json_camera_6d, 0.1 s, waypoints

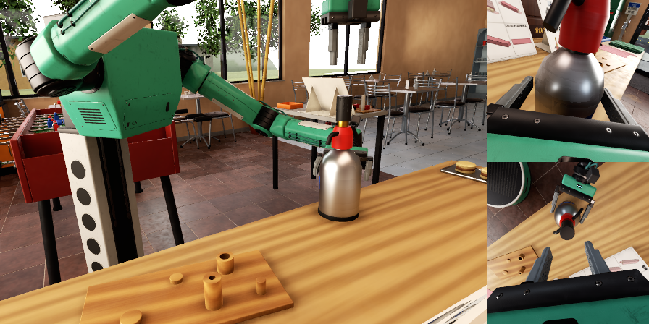R 230 -228 691, 4 96 29, 99 -8 11, 54. L 242 26 776, -39 42 -82, -92 -8 39, 110. Camera 370, -4 -95 -29
{"right": {"position": [0.230, -0.228, 0.691], "rotation": [-0.130, -0.281, 0.951, 0.991, -0.077, 0.113], "gripper": 0.054}, "left": {"position": [0.242, 0.026, 0.776], "rotation": [-0.094, -0.904, -0.418, -0.917, -0.085, 0.389], "gripper": 0.110}}

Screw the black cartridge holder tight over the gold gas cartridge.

{"right": {"position": [0.230, -0.236, 0.688], "rotation": [-0.136, -0.280, 0.950, 0.990, -0.077, 0.119], "gripper": 0.054}, "left": {"position": [0.264, -0.001, 0.822], "rotation": [-0.103, -0.901, -0.422, -0.915, -0.081, 0.396], "gripper": 0.110}}
